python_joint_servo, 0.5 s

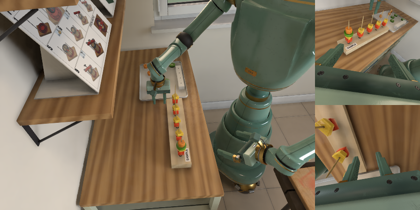R joints 38 24 -32 80 79 -123 17, 497 -254 900, 0 0 -100, 77 -64 0, 40. L joints 32 33 -28 76 128 -89 -55, 487 162 972, 5 -89 -45, -100 -5 0, 110. Torso joints 430. Camera 986 400 1719, -41 -56 -72, -77 64 -6
right.servo_j([0.660, 0.422, -0.559, 1.392, 1.380, -2.151, 0.295])
right.gripper.move(0.040)
left.servo_j([0.557, 0.577, -0.492, 1.321, 2.241, -1.552, -0.968])
left.gripper.move(0.110)
torso.move(0.430)

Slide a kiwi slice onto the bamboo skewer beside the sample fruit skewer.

right.servo_j([0.478, 0.582, -0.458, 1.568, 1.418, -2.126, 0.615])
